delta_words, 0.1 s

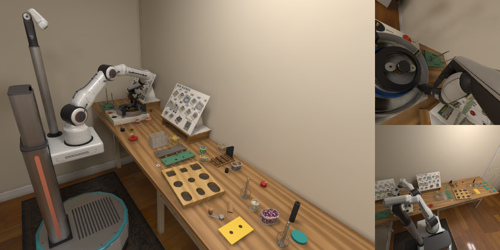R -462 605 1889, -1 93 37, -98 -8 17, 1, tips 22 50 176, 23 80 178, 9 64 89, -14 61 80, -31 59 72. Base. Camera 748, 2 41 91, 100 -5 0

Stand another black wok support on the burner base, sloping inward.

R left 1 up 26 tipaway 0 open 10t500493500i499509499m500499509r500498507l501498507 B500500500
